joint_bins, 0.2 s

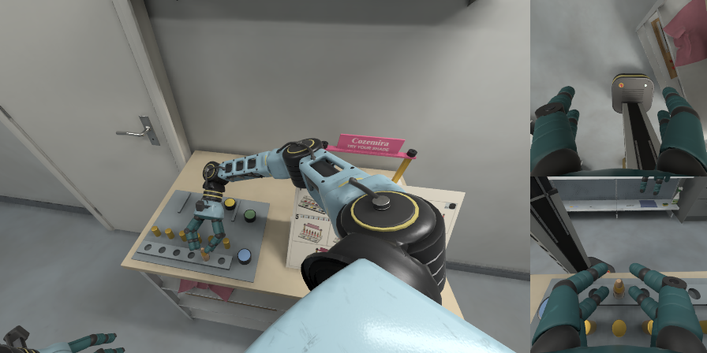R joints 62 44 -91 62 -42 82 152, 434 -175 85, -41 73 -54, 87 49 0, 27, tips 19 -22 131, 19 22 131, -19 22 131, -19 -22 131. L joints 49 47 -67 120 -118 96 -24, 383 150 119, 0 0 -100, 0 -100 0, 112, tips 19 66 131, 19 -66 131, -19 -66 131, -19 66 131. Torso joints 812. Base. Head -50 45. Camera 106 -63 665, 45 -55 -70, -77 -64 0

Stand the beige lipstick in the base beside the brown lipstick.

126 127 128 130 128 125 129 63 128 128 128 128 128 128 128 128 128 128 128 128 128 128 128 128 128 128 128 255 128 128 128 128 128 128 128 128 128 128 128 128 128 128 128 128 128 128
